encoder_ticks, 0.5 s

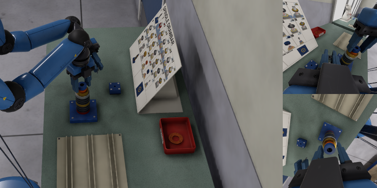R joints -46 29 74 0 -102 101, 449 160 1019, 0 0 -100, -83 -56 0, 47. L joints 34 10 76 70 -95 -96, 517 259 1020, 43 -83 -34, -89 -46 0, 14. Torso joints 845. Base. Camera 451 -1014 2175, 14 69 -71, 99 -13 6
1529,2377,2888,2046,882,3200,47,2435,2157,2912,2841,972,950,14,845,0,0,2048

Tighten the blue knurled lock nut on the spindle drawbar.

1531,2377,2886,2049,885,2517,47,2435,2157,2912,2841,972,951,0,845,0,0,2048
